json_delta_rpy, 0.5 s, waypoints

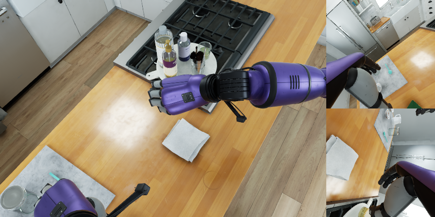R 974 -388 192, 54 -51 -67, 58 80 -14, 92, tips 26 23 218, 37 141 220, 7 141 219, -22 142 212, -48 145 191. L 907 142 312, 0 0 -100, -100 0 0, 168, tips 26 18 216, 37 -182 218, 7 -183 219, -22 -184 213, -49 -181 180. Camera 615 90 1060, 35 -38 -85, -82 -57 -9

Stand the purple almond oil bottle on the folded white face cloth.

{"right": {"position": {"x": 61.0, "y": -50.5, "z": 28.7}, "rotation": {"roll": -8.8, "pitch": -24.2, "yaw": -7.0}, "thumb": {"thumb_x": 0.2, "thumb_y": 0.2, "thumb_z": 0.0}, "index": {"index_x": 0.0, "index_y": -0.2, "index_z": 0.0}, "middle": {"middle_x": -0.2, "middle_y": 0.2, "middle_z": -0.1}, "ring": {"ring_x": 0.0, "ring_y": 0.2, "ring_z": 0.0}, "little": {"little_x": 0.0, "little_y": 0.2, "little_z": 0.0}}, "left": {"position": {"x": 0.2, "y": 0.0, "z": -0.1}, "rotation": {"roll": -0.1, "pitch": -0.1, "yaw": 0.0}}}
